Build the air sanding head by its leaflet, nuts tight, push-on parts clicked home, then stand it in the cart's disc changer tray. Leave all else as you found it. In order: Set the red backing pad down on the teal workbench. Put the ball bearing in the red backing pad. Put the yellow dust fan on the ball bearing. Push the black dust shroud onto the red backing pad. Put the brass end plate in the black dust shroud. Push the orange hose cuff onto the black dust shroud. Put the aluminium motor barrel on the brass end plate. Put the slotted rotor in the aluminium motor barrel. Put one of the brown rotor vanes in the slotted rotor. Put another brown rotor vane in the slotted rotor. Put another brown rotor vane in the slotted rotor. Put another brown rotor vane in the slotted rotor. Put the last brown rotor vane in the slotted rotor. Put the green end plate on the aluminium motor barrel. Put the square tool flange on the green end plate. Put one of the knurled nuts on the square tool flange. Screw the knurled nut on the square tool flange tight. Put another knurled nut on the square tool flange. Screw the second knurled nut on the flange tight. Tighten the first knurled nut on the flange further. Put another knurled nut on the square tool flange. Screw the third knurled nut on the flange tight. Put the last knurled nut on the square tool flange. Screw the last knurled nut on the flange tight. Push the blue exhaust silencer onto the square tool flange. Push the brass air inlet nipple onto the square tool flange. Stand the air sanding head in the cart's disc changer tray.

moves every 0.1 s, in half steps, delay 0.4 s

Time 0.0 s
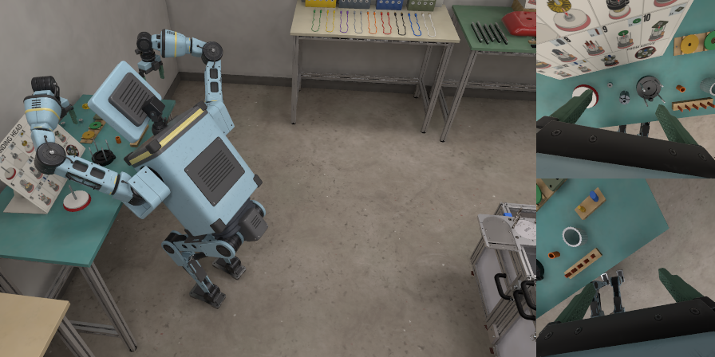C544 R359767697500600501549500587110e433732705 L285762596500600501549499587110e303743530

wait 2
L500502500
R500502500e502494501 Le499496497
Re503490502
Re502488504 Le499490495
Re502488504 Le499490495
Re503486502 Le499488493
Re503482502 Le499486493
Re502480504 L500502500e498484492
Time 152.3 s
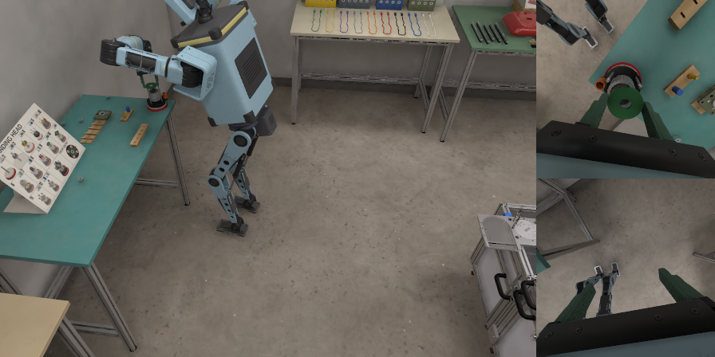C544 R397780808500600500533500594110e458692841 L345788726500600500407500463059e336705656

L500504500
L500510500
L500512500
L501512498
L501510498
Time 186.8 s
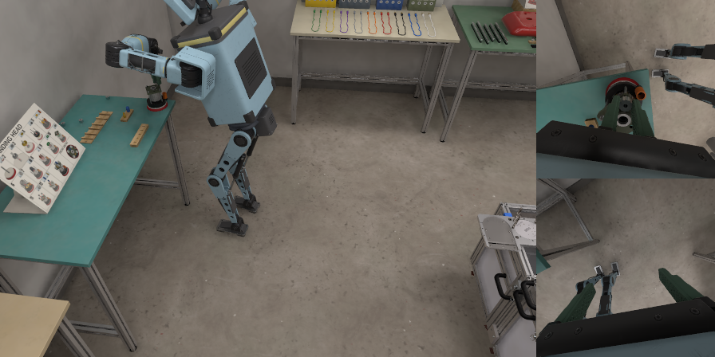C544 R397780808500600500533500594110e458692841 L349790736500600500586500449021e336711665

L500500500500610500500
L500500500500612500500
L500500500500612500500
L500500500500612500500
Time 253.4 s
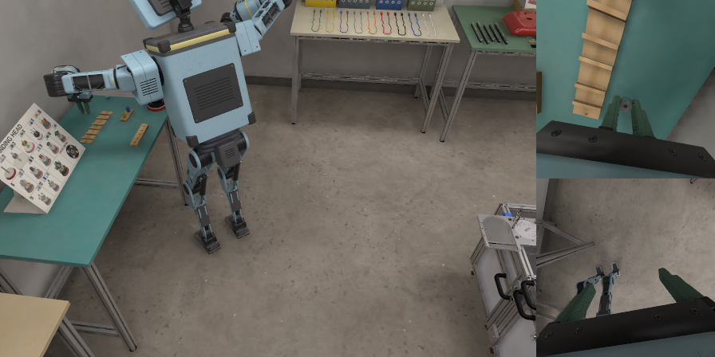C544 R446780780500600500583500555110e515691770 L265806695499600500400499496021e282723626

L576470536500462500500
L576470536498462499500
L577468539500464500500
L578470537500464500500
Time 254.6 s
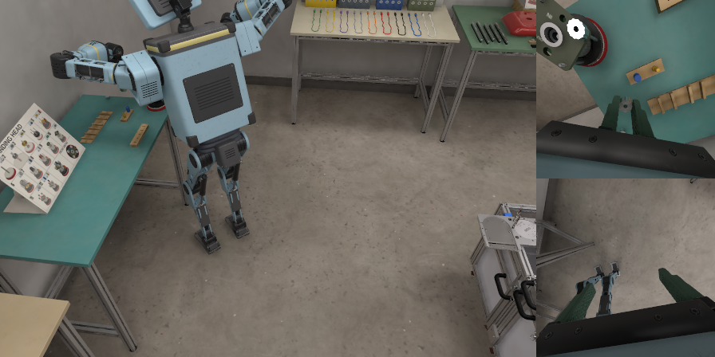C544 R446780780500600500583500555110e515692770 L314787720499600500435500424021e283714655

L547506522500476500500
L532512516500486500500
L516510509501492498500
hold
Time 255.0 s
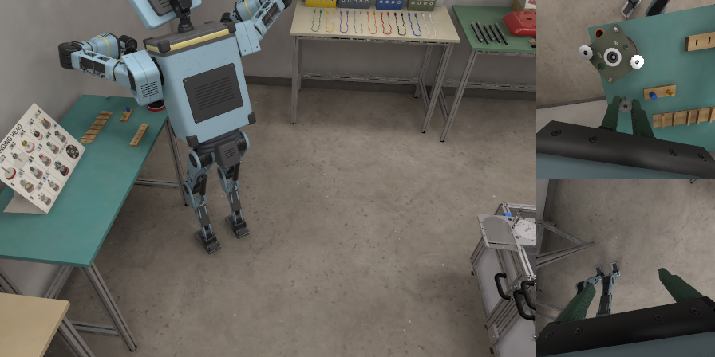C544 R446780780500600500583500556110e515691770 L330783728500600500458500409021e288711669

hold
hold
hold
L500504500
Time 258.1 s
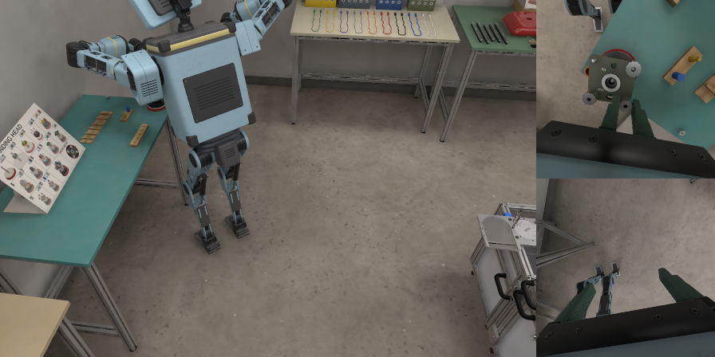C544 R446780780500600500583500556110e515691770 L336790732500600500403500477021e289716674

L500500500500594500500e501494503
L500500500500608500500
L502500501500608500500
L502500501500608500500
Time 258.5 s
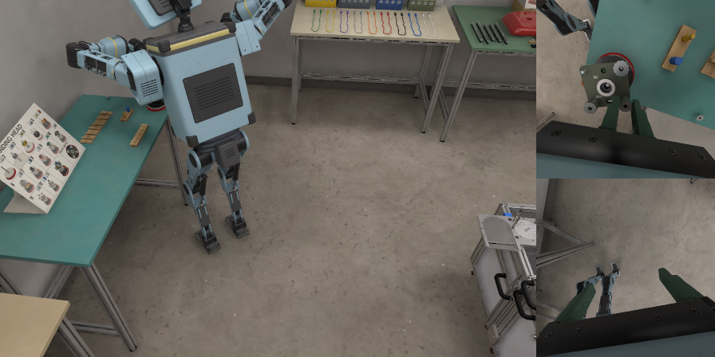C544 R446780780500600500583500556110e515691770 L336790731500600500401500513021e289716674

L503500499500608500500e502496501
L503500499500610500500
L503500499500612500500
L501500498500612500500
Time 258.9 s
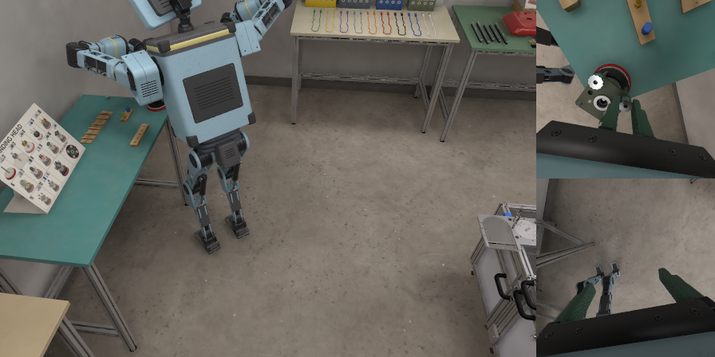C544 R446780780500600500583500556110e515692770 L335790732500600500440500580021e289716674

L501500498500606500500e502498501
L501500498498578499500
L501500498498552499500
L501500498500540500500
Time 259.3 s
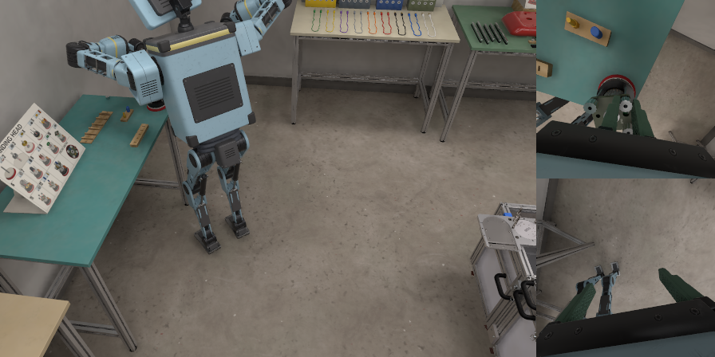C544 R446780780500600500583500555110e515691770 L335790732500600501519500598021e289716674

L501500498500536500500
L501500498500536500500
L501500498500540500500
L501500498498566499500e501496503
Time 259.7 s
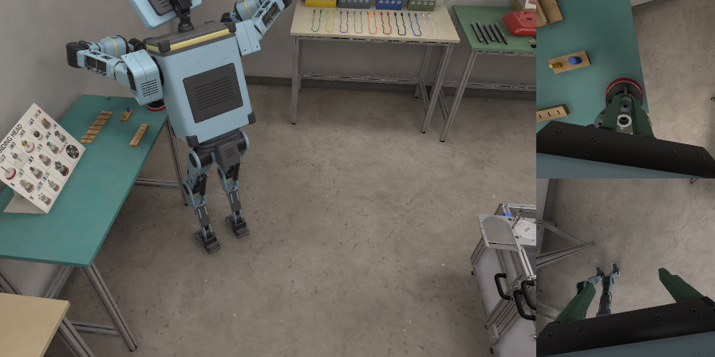C544 R446780780500600500583500556110e515691770 L335790732500600500561500580021e289716674

L501500498498594499500
L501500498500606500500
L501500498500608500500e502498501
L501500498500610500500
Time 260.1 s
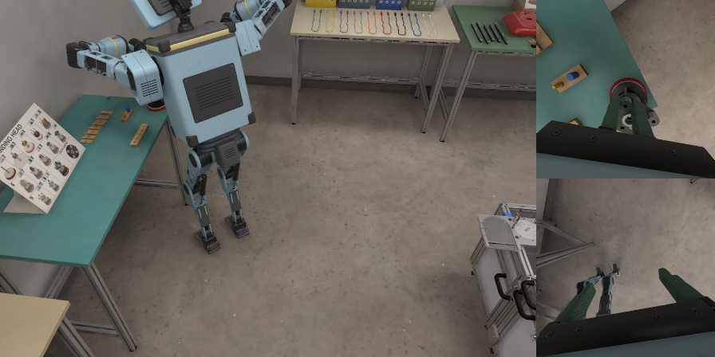C544 R446780780500600500583500556110e515691770 L335790732500600500585500553021e289716674

L501500498500604500500
L501500498499564502500
L501500498499522502500
hold
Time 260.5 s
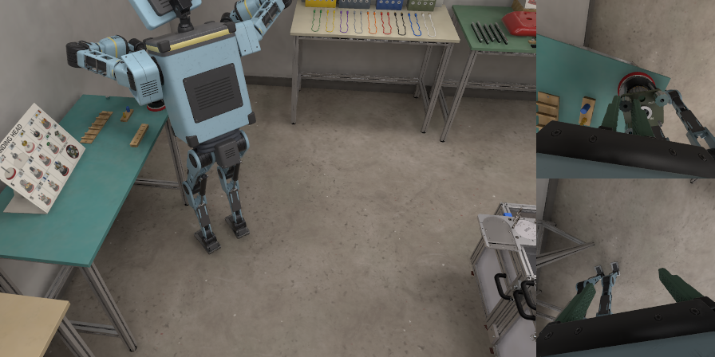C544 R446780780500600500583500556110e515691770 L336790732500600501597500475021e289716674

L501500498500500500500
hold
L501500498500500500510
L501500498500500500509
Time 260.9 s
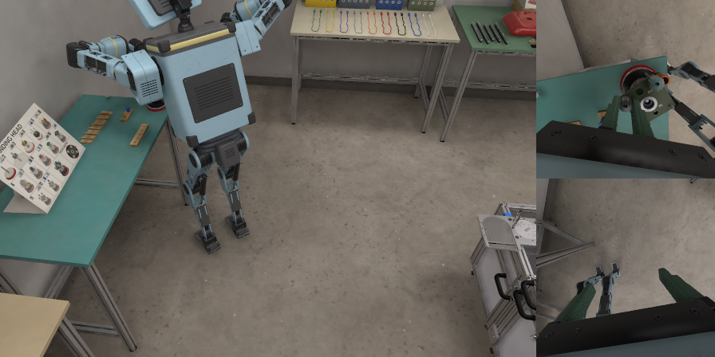C544 R446780780500600500583500556110e515691770 L336790732500600500586500449021e289716674

hold
hold
L497500501500492500500
L497500501500452500500e502494501
L500500500500412500500
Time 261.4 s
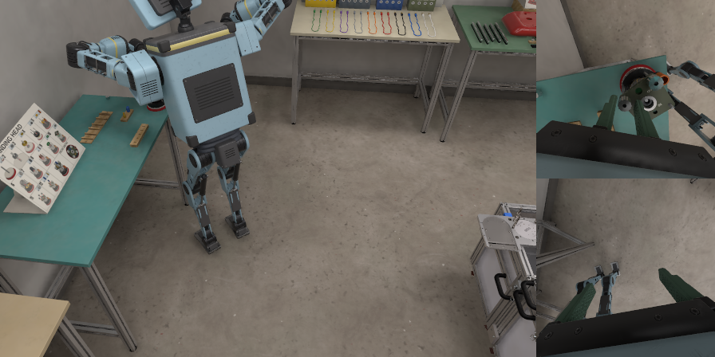C544 R446780780500600500583500556110e515691770 L336790731500600500586500448030e289716674

L502498501500392500500
L500500500500388500500
L500500500500388500500e500496500
L500500500500388500500
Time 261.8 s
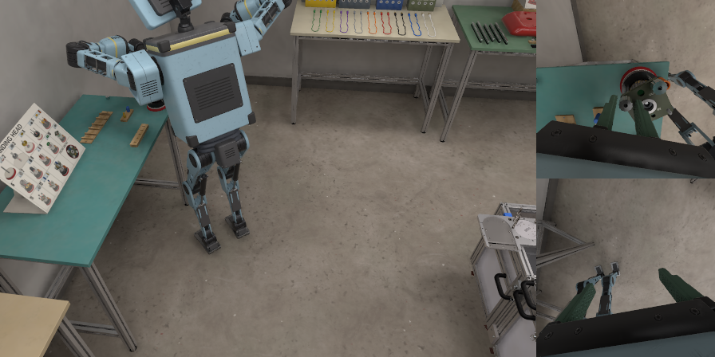C544 R446780780500600500583500556110e515691770 L336790732500600500598500480030e289715674

L500500500500388500500
L500500500500388500500e498500499
L500500500500388500500
L500500500500390500500
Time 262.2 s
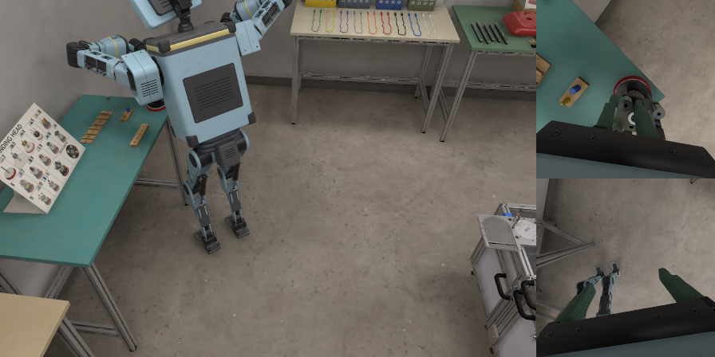C544 R446780780500600500583500556110e515691770 L336790732500600500581500559030e290715674

L500500500500388500500e502496501
L500500500502388501500
L500500500502388501500
L501502498500388500500
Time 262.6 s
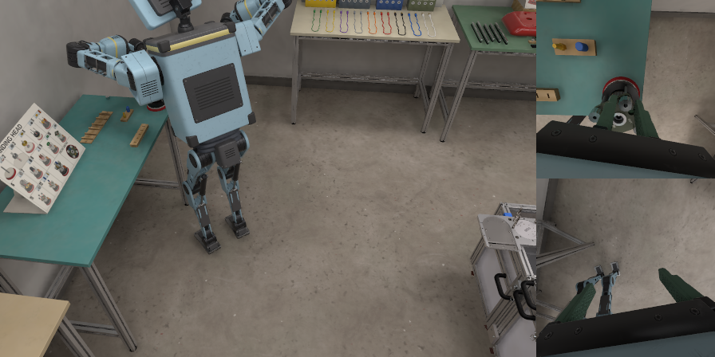C544 R446780780500600500583500555110e515691770 L336790732500600500512500599030e289716674

L500500500500388500500e500498500
L500498500500388500500
L500498500500388500500
L500502500500388500500e500498500
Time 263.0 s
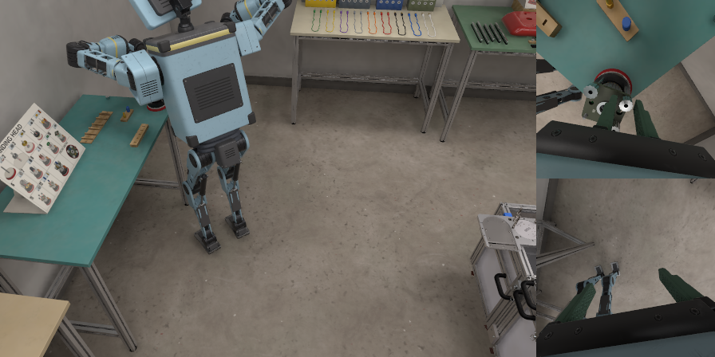C544 R446780780500600500583500556110e515691770 L336790731500600500434500576030e289716674

L499500502500388500500
L500498500500388500500
L501500498500390500500
L500502500500388500500e500496500
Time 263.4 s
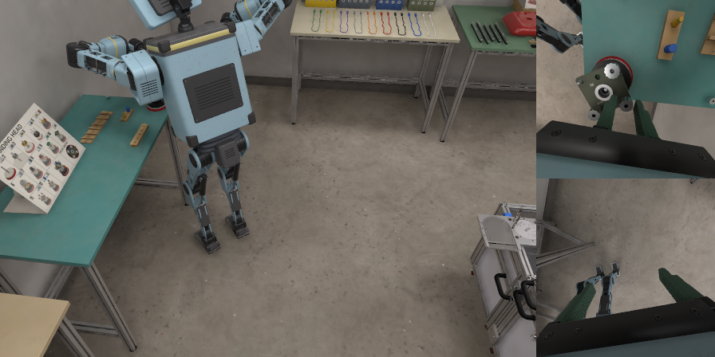C544 R446780780500600500583500556110e515691770 L336790731500600500400500502030e289716674

L500500500500388500500
L500500500499388502500
L500500500499388502500
L500500500500396500500e502496501
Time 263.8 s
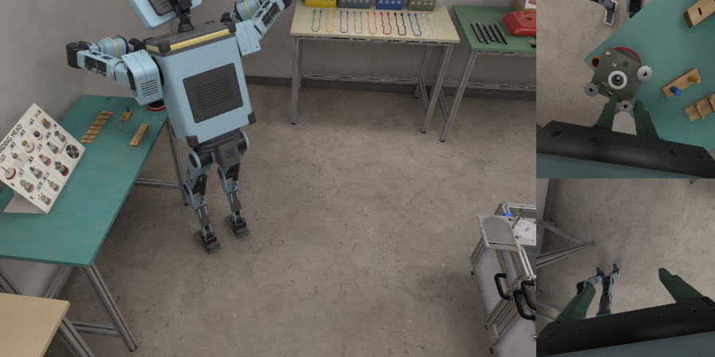C544 R446780780500600500583500556110e515691770 L336790731500600500431500428030e289716674

L500500500500436500500
L500500500500476500500
hold
L500500500500500500471
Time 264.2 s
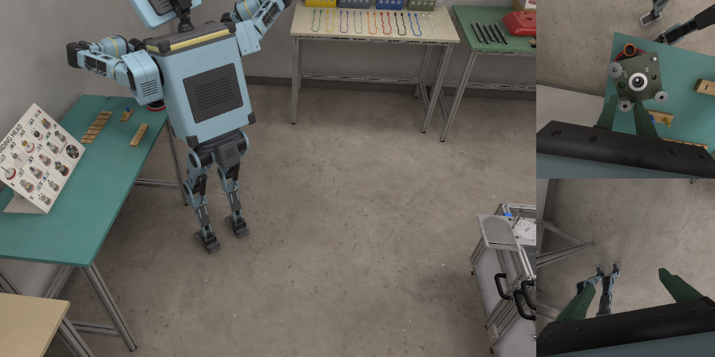C544 R446780780500600500583500556110e515691770 L336790731500600500505500400030e289716674

hold
hold
hold
L500500500500508500500
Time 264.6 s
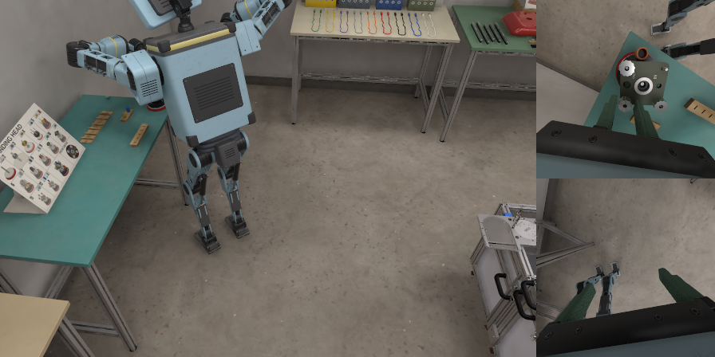C544 R446780780500600500583500556110e515691770 L336790731500600500516500401024e289715674

L500500500500548500500
L500500500500588500500
L500500500500608500500
L500500500500610500500e500496500
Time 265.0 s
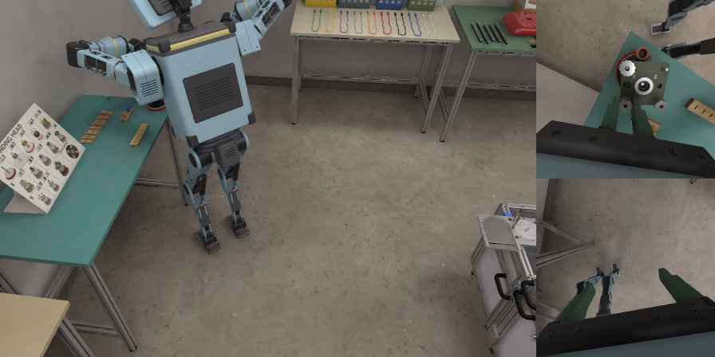C544 R446780780500600500583500556110e515691770 L336790732500600500514500401021e290715674

L500500500500610500500
L500500500500612500500
L500500500500612500500
L500500500500612500500e500496500
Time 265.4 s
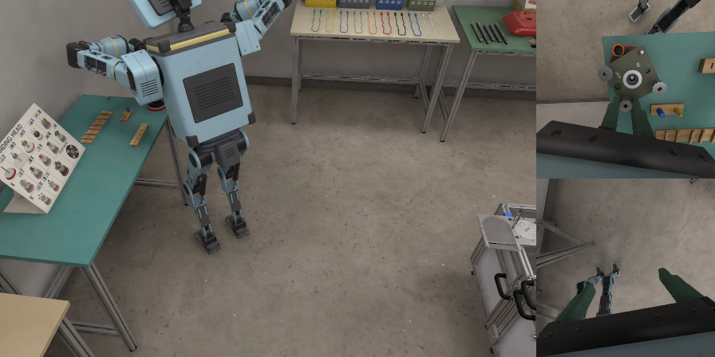C544 R446780780500600500583500556110e515691770 L336790732500600500445500417021e289716674

L500500500500612500500
L500500500500606500500
L500500500500580500500
L500500500500554500500
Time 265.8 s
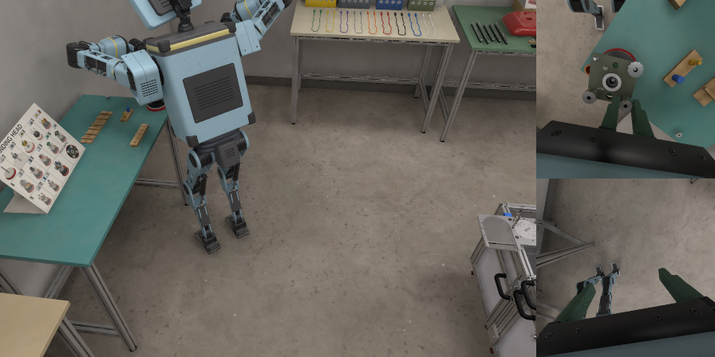C544 R446780780500600500583500556110e515691770 L336790732500600500401500485021e289716674

L502500501498540499500
L502500501498536499500e501494503
L502500501500536500500
L503500499500542500500
